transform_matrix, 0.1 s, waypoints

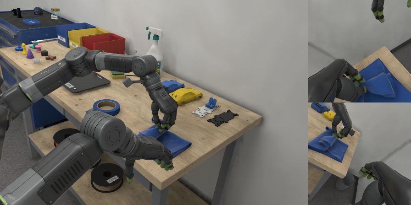R 636 -86 105, 11 9 -99, 78 61 14, 80, tips 15 -1 124, 21 94 126, 4 94 125, -13 95 121, -28 96 107. L 677 169 74, 2 0 -100, -77 63 -1, 3, tips 15 -34 125, 22 -52 126, 4 -53 125, -13 -47 122, -27 -49 109. Camera 632 -619 595, 1 88 -47, 100 3 8
right matrix: -0.617 0.779 0.107 0.636 0.787 0.611 0.086 -0.086 0.002 0.137 -0.991 0.105; gripper: 0.080; thumb: 0.015 -0.001 0.124; index: 0.021 0.094 0.126; middle: 0.004 0.094 0.125; ring: -0.013 0.095 0.121; little: -0.028 0.096 0.107
left matrix: -0.632 -0.775 0.016 0.677 -0.775 0.632 -0.002 0.169 -0.008 -0.014 -1.000 0.074; gripper: 0.003; thumb: 0.015 -0.034 0.125; index: 0.022 -0.052 0.126; middle: 0.004 -0.053 0.125; ring: -0.013 -0.047 0.122; little: -0.027 -0.049 0.109

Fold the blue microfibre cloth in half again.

right matrix: -0.617 0.780 0.104 0.635 0.787 0.612 0.081 -0.086 0.000 0.132 -0.991 0.106; gripper: 0.079; index: 0.021 0.094 0.125; ring: -0.013 0.094 0.121
left matrix: -0.636 -0.772 0.011 0.679 -0.772 0.636 0.000 0.169 -0.007 -0.009 -1.000 0.073; gripper: 0.000; thumb: 0.020 -0.073 0.106; index: 0.019 -0.031 0.116; middle: 0.005 -0.042 0.120; ring: -0.013 -0.048 0.121
